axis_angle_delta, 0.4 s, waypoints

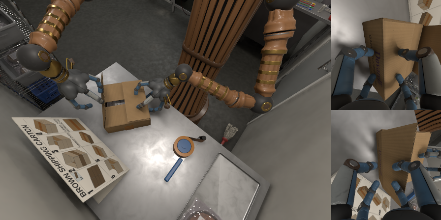R 756 -238 1055, -24 22 -94, -2 97 23, 68, tips 0 -47 179, 40 -2 179, -2 41 179, -42 0 179. L 590 -70 966, 49 -47 -73, 86 17 47, 99, tips 0 59 179, 60 1 179, 0 -60 179, -59 -1 179. Base. Camera 904 208 1700, -41 -18 -89, -56 82 9

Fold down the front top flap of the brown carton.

right position: -4.5 4.2 -3.5; rotation: -0.65 -0.76 0.03 13.0; gripper: 3.4; thumb: 0.0 2.1 -0.6; index: -2.5 0.2 -1.0; middle: 0.2 -2.5 -1.0; ring: 2.7 0.0 -1.0
left position: 0.0 0.1 -0.3; rotation: 0.82 -0.36 -0.44 0.6; gripper: 10.0; thumb: 0.0 0.0 0.0; index: -0.6 0.0 0.0; middle: 0.0 0.0 0.0; ring: 0.7 -0.3 -0.1
base: 0.0 0.0 0.0
